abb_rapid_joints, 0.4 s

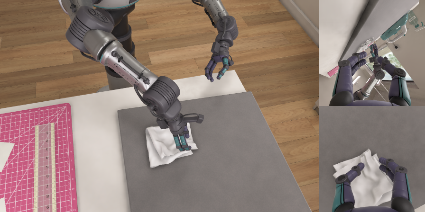R joints 112 42 36 52 -44 -47 57, 491 -356 901, 43 7 -90, 39 -91 12, 25, tips 0 -19 96, 8 17 97, -8 18 97. L joints 73 1 103 46 132 34 -24, 466 -133 921, 23 -93 -29, 74 -3 67, 18, tips 0 15 96, 8 -14 97, -8 -14 97. Torso joints 275. Camera 583 -679 1510, -28 51 -82, 85 52 3
T_ROB_R: MoveAbsJ [111.9,41.7,36.0,51.9,-43.9,-47.1,57.4], vmax, fine, tool0;
T_ROB_R: g_MoveTo 25.0;
T_ROB_R: Set_thumb [0.0,-18.7,96.0];
T_ROB_R: Set_index [7.6,17.4,97.0];
T_ROB_R: Set_middle [-7.6,17.7,96.9];
T_ROB_L: MoveAbsJ [72.8,0.8,103.4,46.5,131.7,34.4,-23.6], vmax, fine, tool0;
T_ROB_L: g_MoveTo 17.9;
T_ROB_L: Set_thumb [0.0,15.0,96.0];
T_ROB_L: Set_index [7.6,-14.2,97.0];
T_ROB_L: Set_middle [-7.6,-14.2,97.0];
Set_torso [274.5];

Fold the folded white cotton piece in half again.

T_ROB_R: MoveAbsJ [105.5,39.9,42.7,41.8,-39.6,-54.3,39.5], vmax, fine, tool0;
T_ROB_R: g_MoveTo 24.9;
T_ROB_R: Set_thumb [0.0,-18.6,96.0];
T_ROB_R: Set_index [7.6,18.1,97.0];
T_ROB_R: Set_middle [-7.6,17.6,96.9];
T_ROB_L: Set_thumb [0.0,14.5,96.6];
T_ROB_L: Set_index [7.6,-13.9,97.1];
T_ROB_L: Set_middle [-7.6,-13.9,97.1];
